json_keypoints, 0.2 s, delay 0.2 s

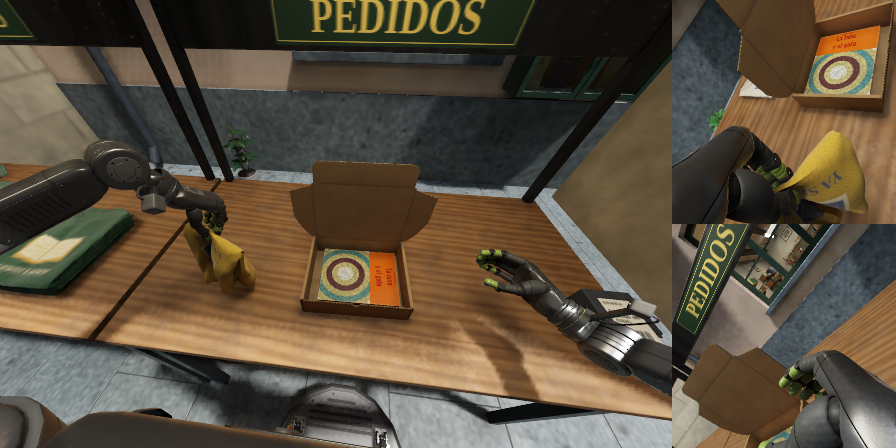R 389 -300 1033, 18 98 0, 98 -18 0, 60, tips 15 9 125, 21 85 126, 4 84 125, -13 85 121, -27 87 109. L 396 345 1059, -13 12 -98, -74 65 18, 0, tips 16 -36 125, 22 -51 126, 4 -50 126, -13 -47 122, -27 -49 109. Base. Camera 71 9 1465, 69 8 -72, 11 -99 0
{"right": {"points": [367.7, -418.4, 1033.5, 349.1, -293.2, 1033.4, 428.3, -307.3, 1033.4], "thumb": [15.3, 9.2, 124.9], "index": [20.8, 85.1, 125.6], "middle": [4.1, 84.3, 125.5], "ring": [-12.6, 85.4, 121.4], "little": [-27.1, 86.8, 108.8]}, "left": {"points": [411.6, 330.6, 1177.4, 388.4, 351.4, 1061.0, 403.2, 338.4, 1057.5], "thumb": [15.8, -36.2, 125.3], "index": [22.1, -50.9, 125.9], "middle": [4.0, -50.3, 125.6], "ring": [-12.7, -47.2, 121.9], "little": [-27.2, -48.8, 109.1]}, "base": [0.0, 0.0, 0.000]}

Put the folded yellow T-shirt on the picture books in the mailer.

{"right": {"points": [367.7, -418.4, 1033.4, 349.0, -293.2, 1033.4, 428.5, -307.4, 1033.4], "thumb": [15.4, 8.9, 124.9], "middle": [4.1, 83.6, 125.3], "little": [-27.2, 86.9, 108.7]}, "left": {"points": [416.4, 309.0, 1178.6, 398.4, 334.2, 1062.2, 410.1, 318.3, 1058.7], "thumb": [17.6, -61.1, 115.6], "index": [19.3, -37.4, 119.8], "middle": [4.1, -44.7, 122.6], "ring": [-12.7, -47.0, 121.8], "little": [-27.3, -48.8, 109.1]}, "base": [-0.1, -0.1, 0.000]}
